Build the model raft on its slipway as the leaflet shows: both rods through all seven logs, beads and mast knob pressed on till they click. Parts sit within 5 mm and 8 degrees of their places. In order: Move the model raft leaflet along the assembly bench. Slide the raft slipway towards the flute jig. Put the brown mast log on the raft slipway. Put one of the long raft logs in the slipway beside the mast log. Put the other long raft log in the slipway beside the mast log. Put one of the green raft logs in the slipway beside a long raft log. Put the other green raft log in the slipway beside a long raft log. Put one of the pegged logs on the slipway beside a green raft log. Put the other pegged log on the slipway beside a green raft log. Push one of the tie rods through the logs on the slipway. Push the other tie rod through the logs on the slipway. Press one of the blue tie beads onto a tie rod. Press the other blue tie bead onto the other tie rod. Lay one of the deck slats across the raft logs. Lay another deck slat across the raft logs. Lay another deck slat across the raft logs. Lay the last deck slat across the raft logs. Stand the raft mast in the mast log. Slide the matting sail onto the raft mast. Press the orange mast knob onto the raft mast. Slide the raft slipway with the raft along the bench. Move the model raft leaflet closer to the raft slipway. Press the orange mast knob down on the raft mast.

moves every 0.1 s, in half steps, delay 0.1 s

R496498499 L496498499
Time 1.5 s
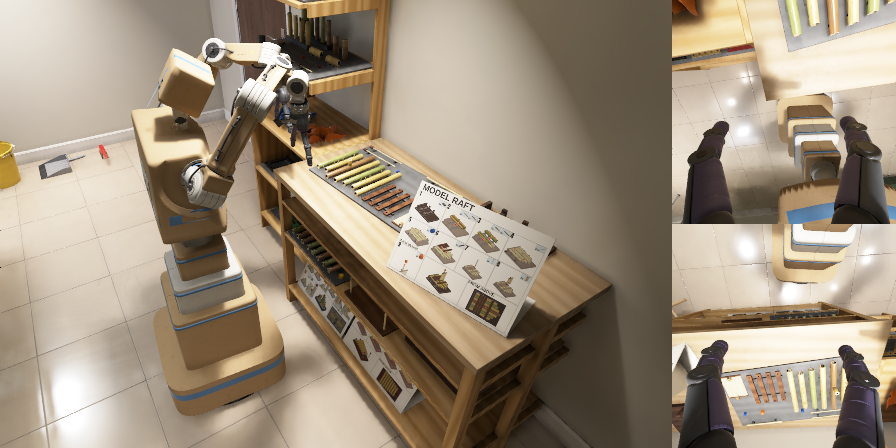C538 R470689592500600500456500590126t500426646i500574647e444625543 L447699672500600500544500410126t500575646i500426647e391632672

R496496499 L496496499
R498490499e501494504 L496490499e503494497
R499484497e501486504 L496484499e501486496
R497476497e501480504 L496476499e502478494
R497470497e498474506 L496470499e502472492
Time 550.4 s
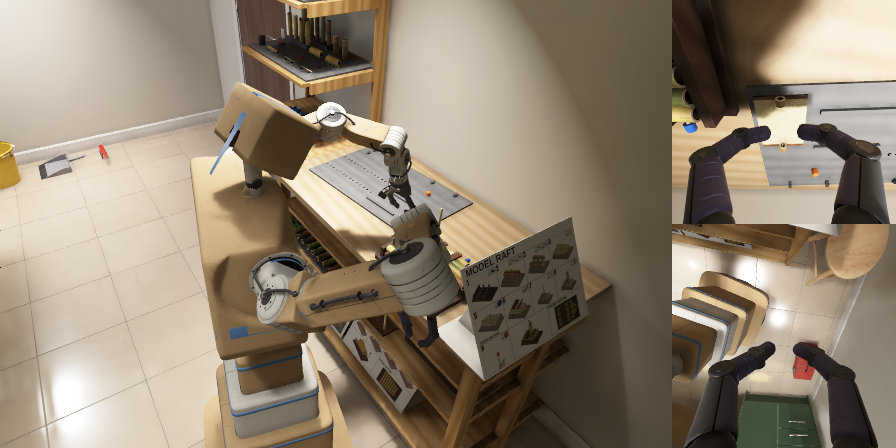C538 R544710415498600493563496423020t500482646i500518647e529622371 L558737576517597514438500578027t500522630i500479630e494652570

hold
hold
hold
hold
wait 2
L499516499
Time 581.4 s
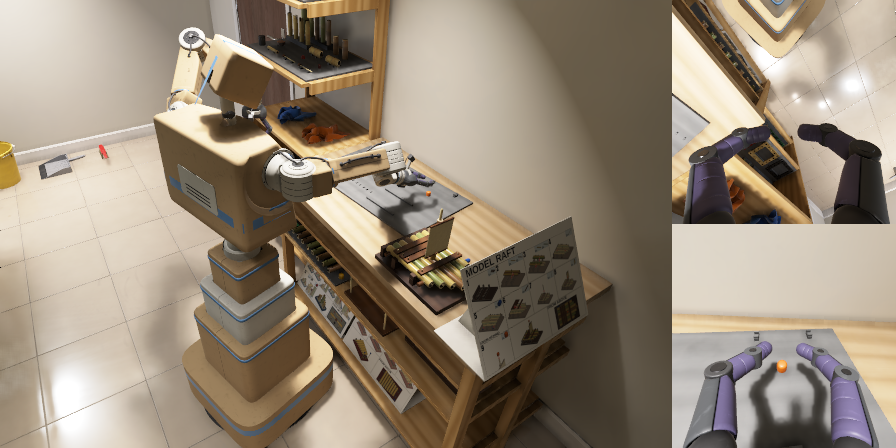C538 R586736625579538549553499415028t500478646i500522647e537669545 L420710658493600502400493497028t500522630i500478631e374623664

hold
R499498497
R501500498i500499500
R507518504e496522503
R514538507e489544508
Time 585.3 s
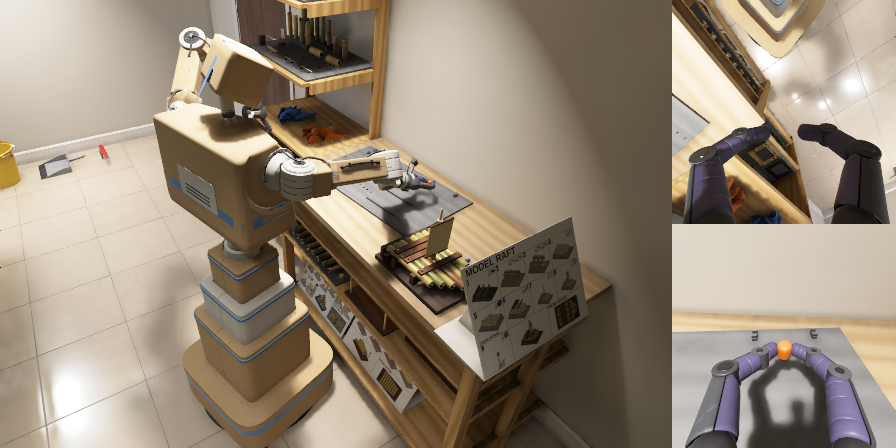C538 R590740627578537550554500416011t500487645i500514646e536676545 L420710658493600501400493497028t500522630i500478631e374623664

hold
R500476496
R501452489500498500500
R504432473500494500500
R507418459500490500500
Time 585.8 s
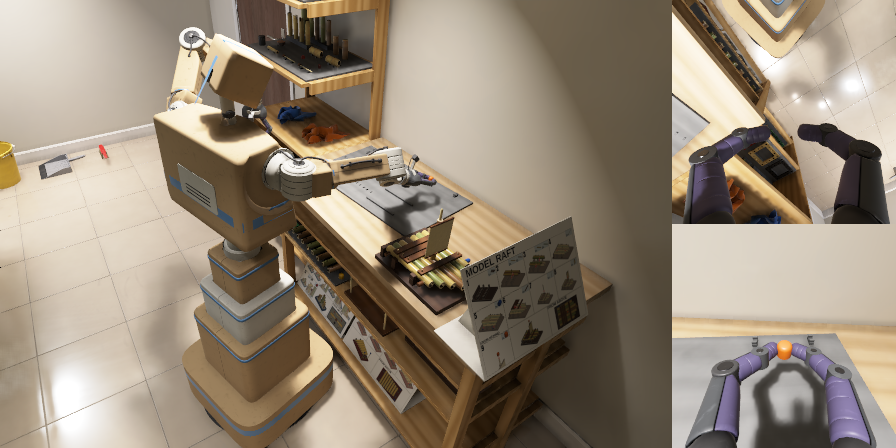C538 R591732625577537552555500417011t500487645i500514646e539670540 L420710658493600501400493497028t500522630i500478631e374623664

R509408451497488501500
R510402449499488502500
R509396446500488500500
R509400446500488500500
R512396445500486500500
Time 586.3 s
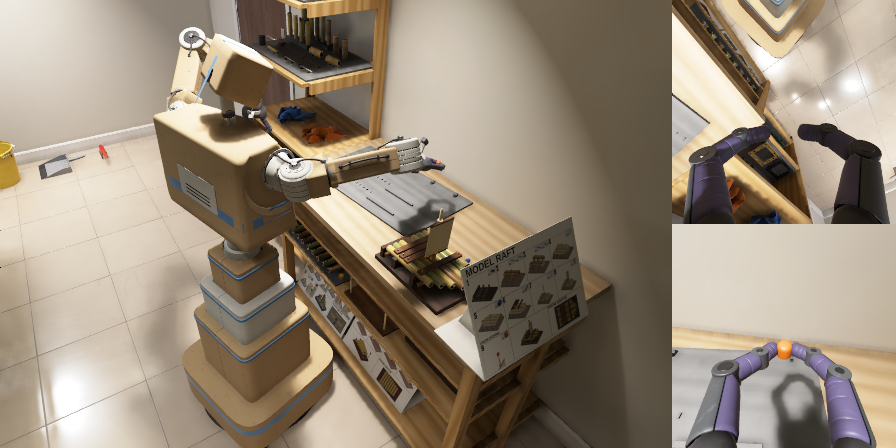C538 R593706612571537559564500423011t500487645i500514646e545652518 L420710657493600501400493497028t500522630i500478631e374623664

R511398447500486500500
R508406453498488499500
R507418459497490501500
R505436467499492502500
R503452477500494500500
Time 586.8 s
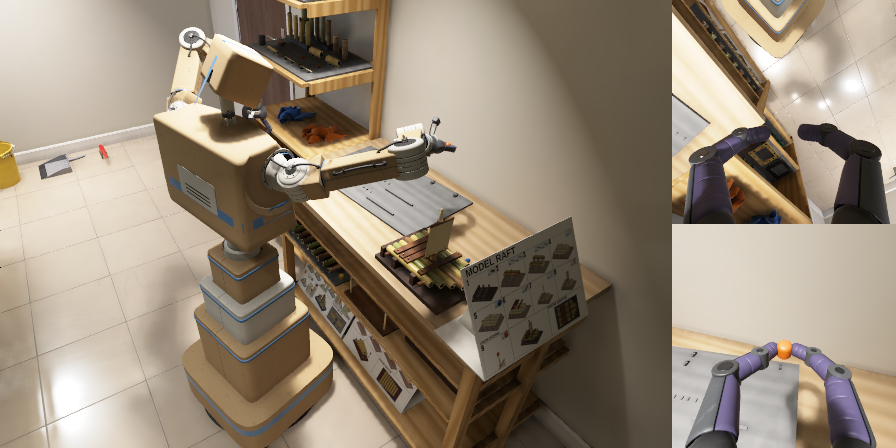C538 R595685601565538566571500430011t500487645i500514646e544645501 L420710657493600501400493497028t500522630i500478631e374623664

R500474487
hold
hold
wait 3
R497496501
hold
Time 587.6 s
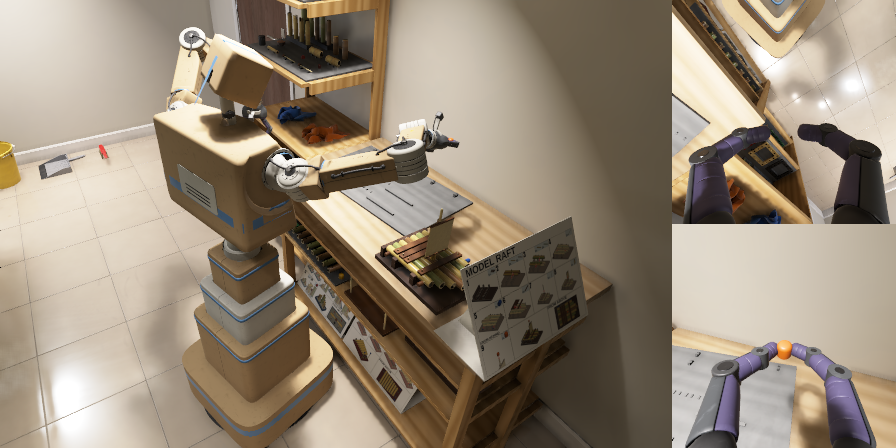C538 R596681599564538567573500431011t500487645i500514646e543643496 L421710657493600502400493497028t500522630i500478631e374623664

R496496500
hold
hold
B499500499
B492498494
B480495484
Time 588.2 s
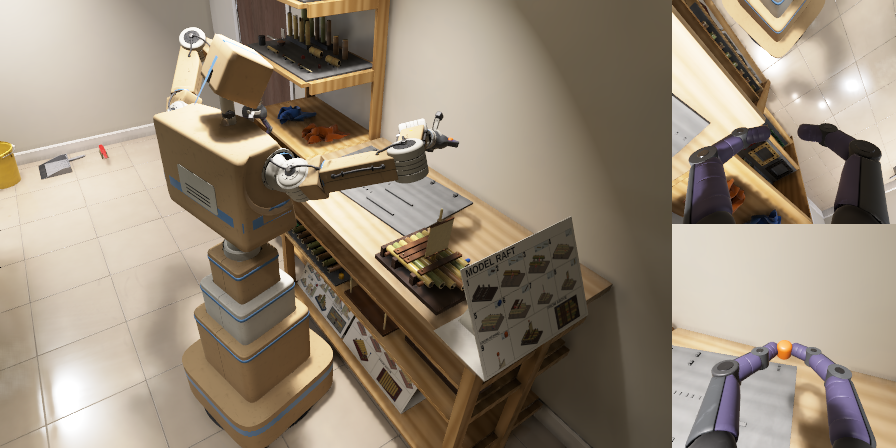C538 R595681598564538567572500431011t500487645i500514646e542643494 L421710657493600501400493498028t500522630i500478631e374623663

B465492472
B453490462
B446489456
B444488455
B443488454
